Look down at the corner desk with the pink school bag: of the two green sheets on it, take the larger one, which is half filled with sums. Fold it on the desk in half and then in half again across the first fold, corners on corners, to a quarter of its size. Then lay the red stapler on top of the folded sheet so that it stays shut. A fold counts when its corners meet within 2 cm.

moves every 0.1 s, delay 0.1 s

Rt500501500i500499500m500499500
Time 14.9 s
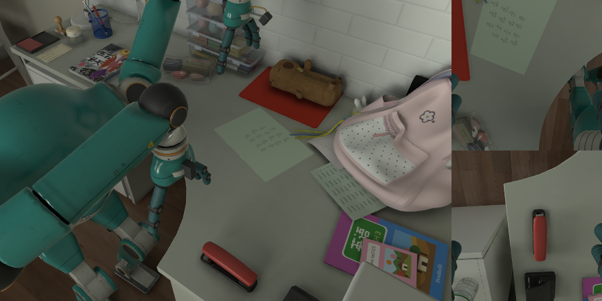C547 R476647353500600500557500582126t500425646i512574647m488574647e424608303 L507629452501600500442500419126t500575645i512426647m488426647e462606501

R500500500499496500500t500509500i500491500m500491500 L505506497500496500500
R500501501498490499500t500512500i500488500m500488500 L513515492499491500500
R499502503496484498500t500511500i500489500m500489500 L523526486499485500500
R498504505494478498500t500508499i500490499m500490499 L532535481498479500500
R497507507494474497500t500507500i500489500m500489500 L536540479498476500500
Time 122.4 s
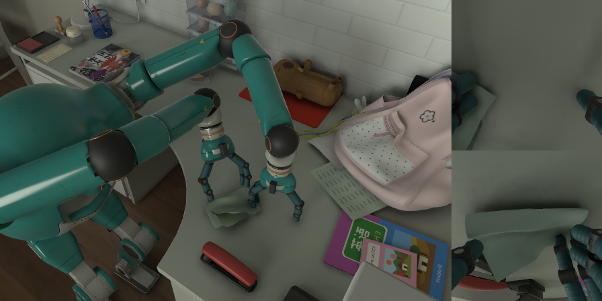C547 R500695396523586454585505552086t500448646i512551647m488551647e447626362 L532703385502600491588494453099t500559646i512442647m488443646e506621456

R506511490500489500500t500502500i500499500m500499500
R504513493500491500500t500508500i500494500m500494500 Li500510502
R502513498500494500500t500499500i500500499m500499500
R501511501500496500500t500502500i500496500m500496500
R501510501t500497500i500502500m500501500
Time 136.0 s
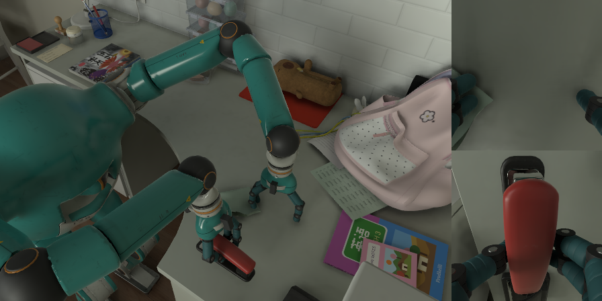C547 R498688347521597487553500585016t500484644i512515645m488519646e434625302 L532703385502600491588494453099t500559646i512443646m488443647e506621456

R482478528501480503500 Li500500501
R483486533501478503500t500520491i500483493m500479491e501491508
R485492536501478504500 Lm500500501
R488495537501478504500
R491498537501477504500 L500501500
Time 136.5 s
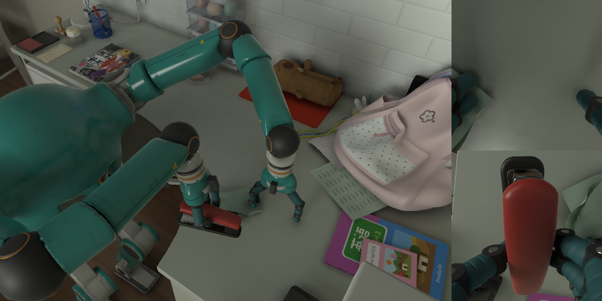C547 R489677363519598496518500598016t500484644i512515645m488519646e433620305 L532703385502600491588494453099t500559646i512443647m488443646e506621456

R494500537501477504500
R498503539500478504500
R504506539500479504500
R509508535500483504500e516508532
R510508526500489503500e511504527 Li500500499
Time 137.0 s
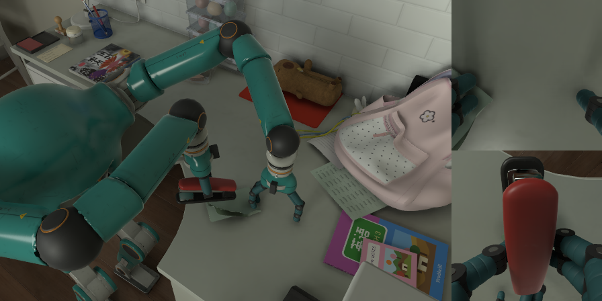C547 R487678384511599504476499597016t500484644i512515645m488519646e442623318 L532703385502600491588494453099t500559646i512443647m488443647e506621456

R507506516500494501500e507504517
R503503506
hold
hold
hold
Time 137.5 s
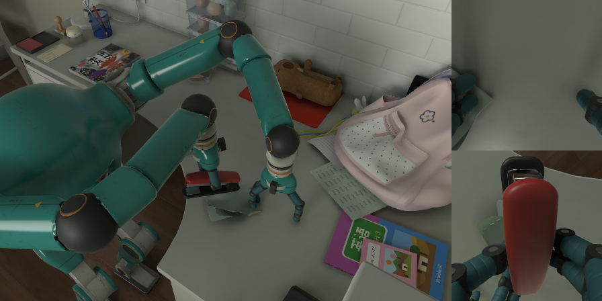C547 R490681392508600505466498594016t500484644i512515645m488519646e445625326 L532703385502600491588494453099t500559646i512443646m488443647e506621456

R501503497500498500500 Li500500501m500499500
R502508492500496500500
R504512487500494500500 Lm500499499
R505515485500493499500
R506516484501492498500t500519492
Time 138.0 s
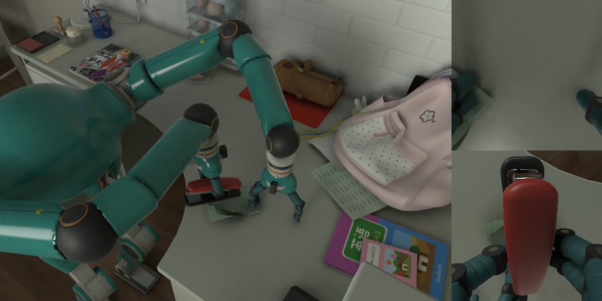C547 R491684389507600505461498592016t500484644i512515645m488519646e445628323 L532703385502600491588494453099t500559646i512443647m488443647e505621456

R506516485501492497500
R505512488501494497500
R503508493501496497500 Li500499500
R501504496
Lm500501501
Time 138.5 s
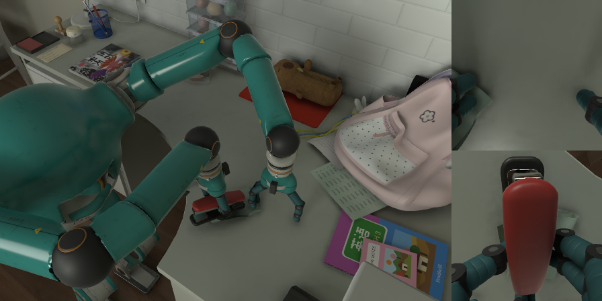C547 R494692382512599508449499586016t500484644i512515645m488518646e444633316 L532703385502600491588494453099t500559646i512443647m488442646e505621456

hold
hold
R500504500501501498500
R500508500502502497500
R498509501502505496500e498500495
R497508503502506496500
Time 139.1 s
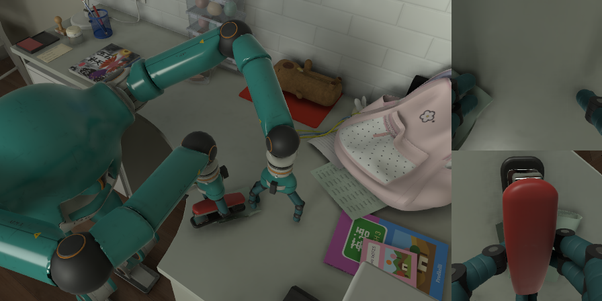C547 R494694382514599509451499587016t500484644i512515645m488518646e444635314 L532703385502600491588494453099t500559646i512443647m488443647e505621456

R496506504501506496500
R496505504501507496500
R497504504502507496500i500482492
R497503504502506497500
R498502503501504499500
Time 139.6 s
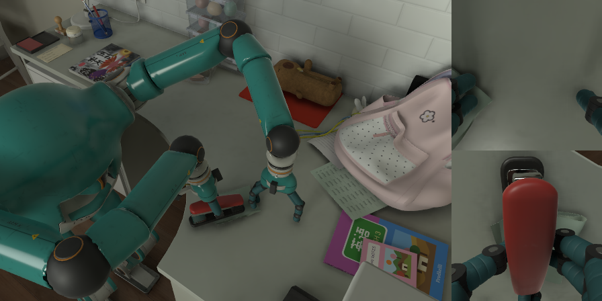C547 R492697384523597510462500592016t500484644i512515645m488518646e443635313 L532703385502600491588494453099t500559646i512443647m488442647e505621456

hold
Lm500500499
hold
hold
Li500499499
R500500500
R500501500 Lm500500501
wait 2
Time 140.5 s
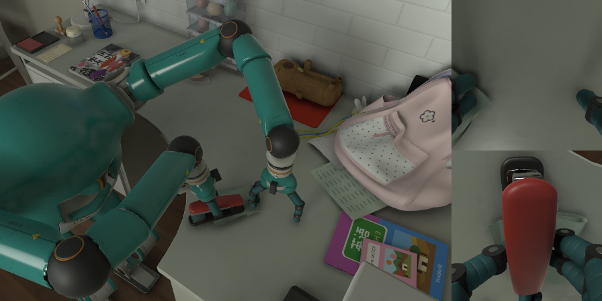C547 R492698384524597510465499594015t500484644i512515645m488518646e443635313 L532703385502600491588494453099t500559646i512442646m488442646e505621456

hold
R501502500t500518493 Li500500501
R501504500 L500499500
R500503500 L500495500
L501490500
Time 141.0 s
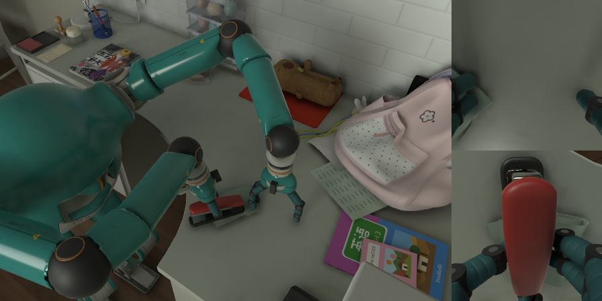C547 R492699384524597510465499594015t500484644i512515645m488518646e443635313 L532703385502600491588494453099t500559646i512442647m488443647e505621456

L506487501
L511487502
L508492502
L503497501
hold
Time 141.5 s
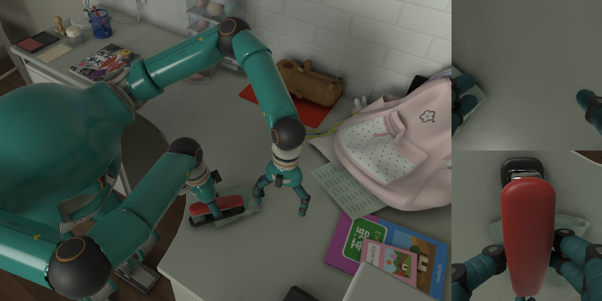C547 R492699384524597510465499594015t500484644i512515645m488517646e443635313 L535697385502600491588494453099t500559646i512442647m488442647e505620457

L500500500
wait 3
L499499500
hold
L500500500
hold
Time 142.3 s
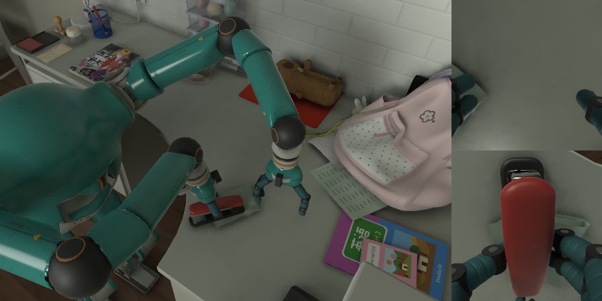C547 R492699384524597510465499594015t500484644i512515645m488517646e443635313 L535697385502600491588494453099t500559646i512442647m488442647e505619457

hold
R498501502499502500500
R497502503499504500500
R496501505500506500500
R495501505501507500500
R495501506500507499500
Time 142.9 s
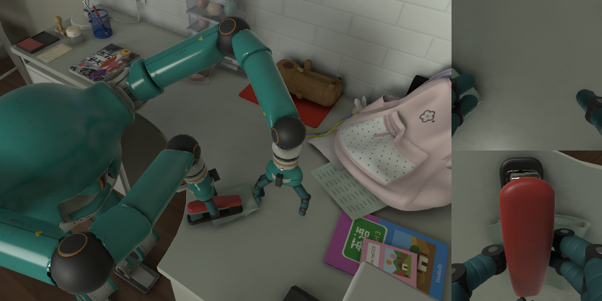C547 R490700386524597507472500596015t500484644i512514645m488517646e444635314 L535697385502600491588494453099t500559646i512442647m488442647e505619457

R496500506500506500500
R497500504500504500500t500518493i500482492m500482493
hold
hold
hold
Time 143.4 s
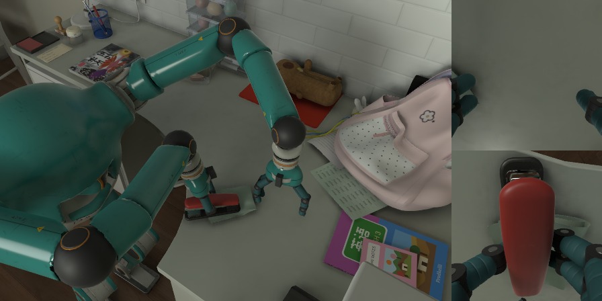C547 R489700387525597505479500598015t500483644i512514644m488517646e445634316 L535697385502600491588494453099t500559646i512442647m488442647e505619457

R504500500e500499501 L502500499500502499500
R508500499e500499501 L504500497501504499500
R512500498e501501502 L506500496501506498500
R515501498e502503503 L508500495501507497500
R516501499e503504505 L509501495502507497500
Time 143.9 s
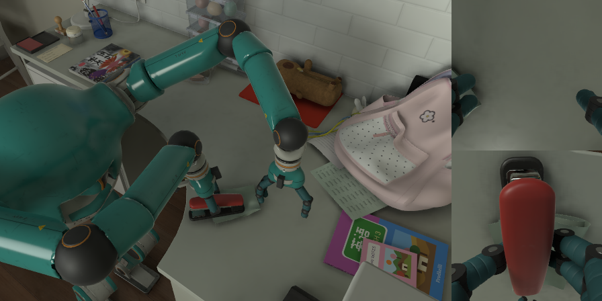C547 R493699387525597505479500598015t500483644i512514644m488517646e445634317 L537697384504600492584492447099t500559646i512442647m488442647e505620455

R515500499e502501505 L509500495502507497500
R512501499 L507500496501506497500
R509500499 L505500498500504498500
L502499498500502499500
hold
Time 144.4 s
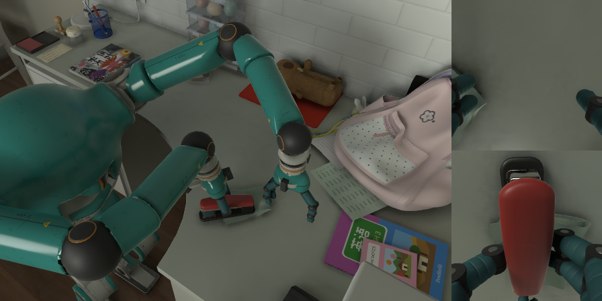C547 R499699387525597505479500598015t500483644i512514644m488516646e446635319 L541697382508599493578490438099t500559646i512442647m488442647e505620452

L500500500
hold
L500501500
Rt500517494i500483492m500483493 L500507500
L500513501
L500515502
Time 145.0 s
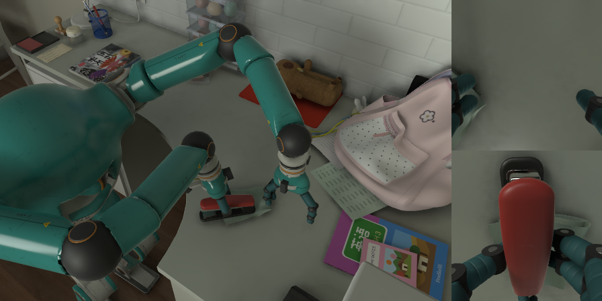C547 R499700387525597505479500598015t500483644i512514644m488516646e446635320 L541699382508599493578490438099t500559646i512442647m488442647e505620451

L500513501
R501498499 L500507500
R500495499 L500504500
R494495499
R486496499i500484493m500484494 Lm500501500
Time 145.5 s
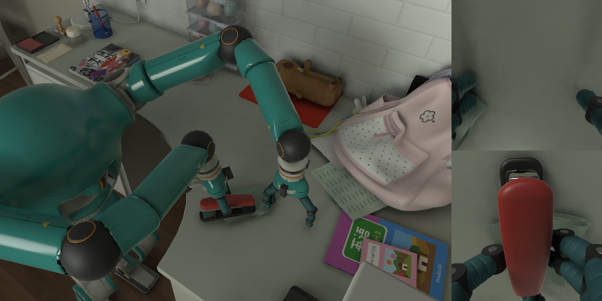C547 R499698386525597505479500598015t500483645i512514644m488516646e446635319 L541702382507600494578490438099t500559646i512442647m488442647e506622450

R480498498
R479499498
R483501498
R488503499
R493504499t500516494m500485494
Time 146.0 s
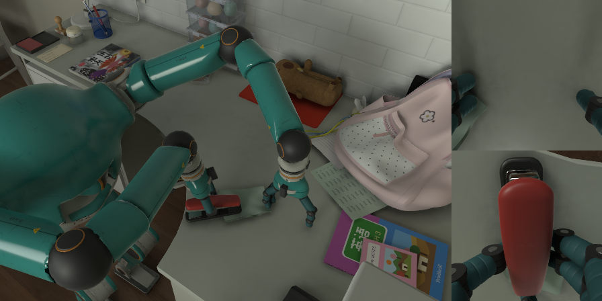C547 R489698385526597505479500598015t500483645i512514644m488516646e444633315 L541702382507600494578490438099t500559646i512442647m488442646e506622450

R498503500i500485494
Lm500501501
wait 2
R500501500 L499502500
hold
L497502500m500501501
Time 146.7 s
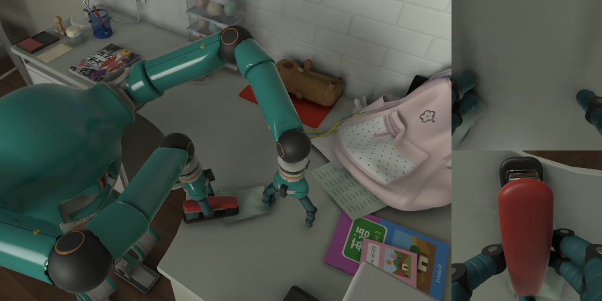C547 R488699385525597505479500598015t500483645i512514644m488516646e444633314 L540702382507600494578491438099t500559646i512442647m488442646e506622450

R500501500 L496502499
L495502499
L494502499
L495502500m500498500
L496502500m500497500
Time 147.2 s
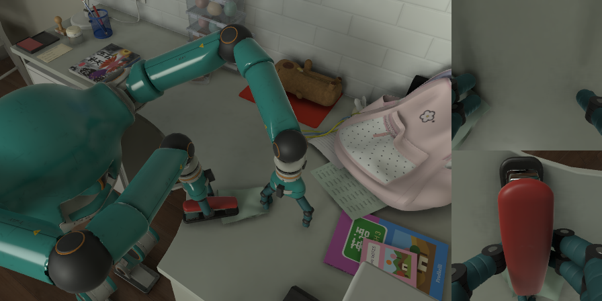C547 R488700385525597505479500598015t500483645i512514644m488516646e444634314 L538702382507600494578490438097t500559646i512442647m488446647e506621451

L497502500m500496500
Lm500495500
Lm500494499
Lm500494499
R500499500 Lm500493499
R499491501 L500503501
R499482501 L500504501m500494499
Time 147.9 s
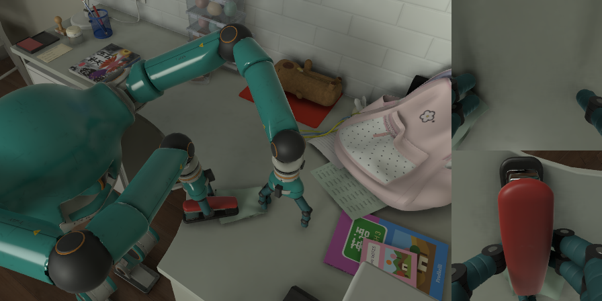C547 R488699385525597505479500598015t500483645i512514644m488516646e444634314 L538702382508599494578490438098t500559646i512442647m488444647e506621451

R499472500e495483500 Lm500495499
R499466497e493481498
R502465489e490481493 Lm500498500
R506470481500501500500
R510482473 Lm500500501
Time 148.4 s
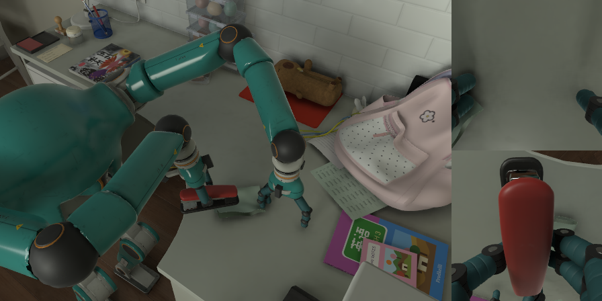C547 R488683382526597505479500598015t500483645i512514644m488516646e440626313 L537702382507600494578490438101t500559646i512443647m488439646e506621451

R513494468500501500500 Lm500501501
R515502466 Lm500502501
R515507467500501500500 Lm500503501
R513515471
R511524476e496512488 Lm500504501
